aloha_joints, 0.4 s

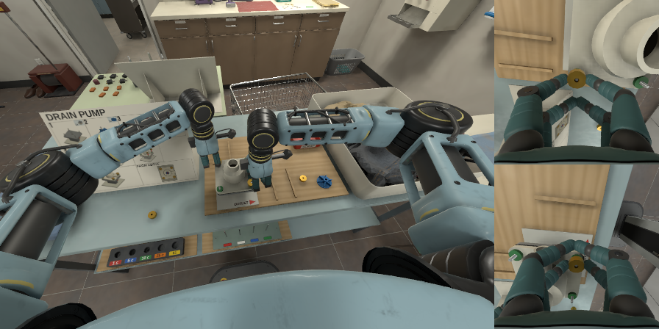R joints 86 37 -93 118 84 -86 -105, 384 -85 118, 0 0 -100, -99 -10 0, 0, tips 19 -8 126, 19 3 125, -19 18 131, -19 -18 131. L joints 74 23 -77 90 75 -96 70, 485 57 117, 0 0 -100, -99 -11 0, 21, tips 19 18 130, 19 -19 131, -19 -6 126, -19 6 126. Torso joints 713. Base. Head -9 54. Camera 126 -12 583, 57 -9 -82, -15 -99 0
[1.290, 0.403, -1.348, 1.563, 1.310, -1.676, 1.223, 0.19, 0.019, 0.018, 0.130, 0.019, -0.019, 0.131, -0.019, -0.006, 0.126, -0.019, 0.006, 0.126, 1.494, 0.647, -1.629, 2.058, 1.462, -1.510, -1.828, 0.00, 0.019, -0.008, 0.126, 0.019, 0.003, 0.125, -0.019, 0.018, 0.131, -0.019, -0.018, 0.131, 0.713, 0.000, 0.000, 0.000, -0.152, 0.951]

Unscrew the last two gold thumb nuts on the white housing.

[1.308, 0.395, -1.364, 1.535, 1.320, -1.662, 0.896, 0.32, 0.019, 0.027, 0.131, 0.019, -0.026, 0.131, -0.019, -0.021, 0.130, -0.019, 0.021, 0.130, 1.480, 0.646, -1.616, 2.075, 1.457, -1.522, -1.503, 0.29, 0.019, -0.024, 0.131, 0.019, 0.024, 0.131, -0.019, 0.026, 0.131, -0.019, -0.026, 0.131, 0.713, 0.000, 0.000, 0.000, -0.152, 0.950]
